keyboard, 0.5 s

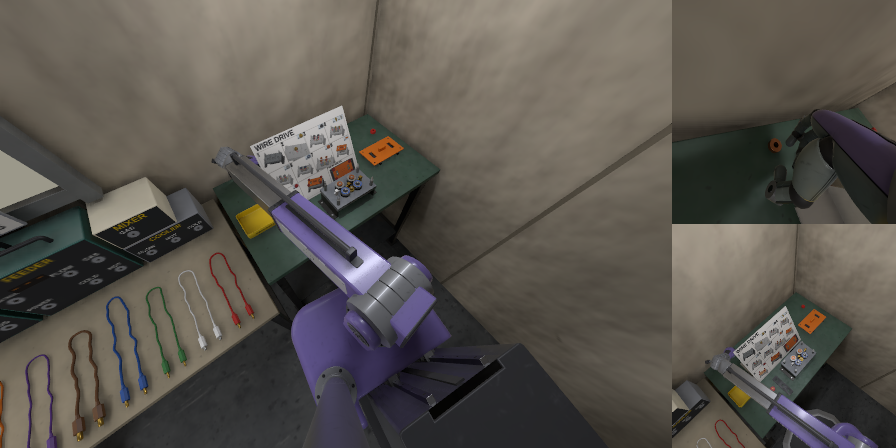R -385 797 736, 0 100 -2, 29 1 96, 14, tips 17 25 104, 17 71 106, 6 36 86, -9 32 78, -19 32 70. Base. Camera 826, 0 86 50, 100 0 0

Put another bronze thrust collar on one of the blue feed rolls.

> f12 w16 e4 x1
